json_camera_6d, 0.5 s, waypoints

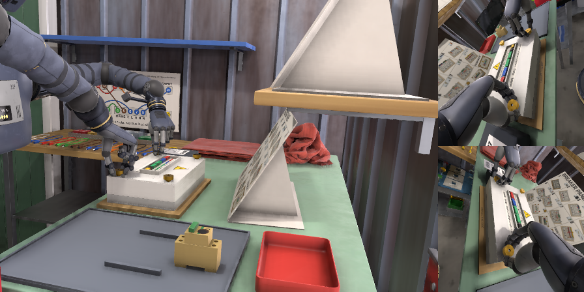R -267 63 1009, -5 98 19, 72 -10 69, 18, tips 13 30 124, 24 63 125, 6 63 125, -10 42 56, -23 42 51. L -210 15 1273, -6 98 19, -41 -20 89, 19, tips 16 -29 124, 23 -62 125, 7 -63 125, -10 -43 56, -22 -42 51. Base. Camera 1192, 5 -98 -19
{"right": {"position": [-0.267, 0.063, 1.009], "rotation": [-0.696, -0.176, 0.696, 0.716, -0.096, 0.691], "gripper": 0.018, "thumb": [0.013, 0.030, 0.124], "index": [0.024, 0.063, 0.125], "middle": [0.006, 0.063, 0.125], "ring": [-0.010, 0.042, 0.056], "little": [-0.023, 0.042, 0.051]}, "left": {"position": [-0.210, 0.015, 1.273], "rotation": [-0.909, 0.031, -0.415, -0.412, -0.200, 0.889], "gripper": 0.019, "thumb": [0.016, -0.029, 0.124], "index": [0.023, -0.062, 0.125], "middle": [0.007, -0.063, 0.125], "ring": [-0.010, -0.043, 0.056], "little": [-0.022, -0.042, 0.051]}, "base": [0.000, 0.000, 0.000]}

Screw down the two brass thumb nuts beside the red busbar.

{"right": {"position": [-0.267, 0.063, 1.011], "rotation": [0.178, -0.181, 0.967, 0.983, 0.083, -0.165], "gripper": 0.003, "thumb": [0.019, 0.045, 0.120], "index": [0.023, 0.055, 0.123], "middle": [0.006, 0.056, 0.123], "ring": [-0.011, 0.043, 0.055], "little": [-0.021, 0.042, 0.051]}, "left": {"position": [-0.210, 0.015, 1.272], "rotation": [-0.865, -0.148, 0.480, 0.499, -0.142, 0.855], "gripper": 0.004, "thumb": [0.016, -0.045, 0.120], "index": [0.023, -0.056, 0.123], "middle": [0.006, -0.056, 0.122], "ring": [-0.010, -0.043, 0.056], "little": [-0.021, -0.042, 0.051]}, "base": [0.000, 0.000, 0.000]}
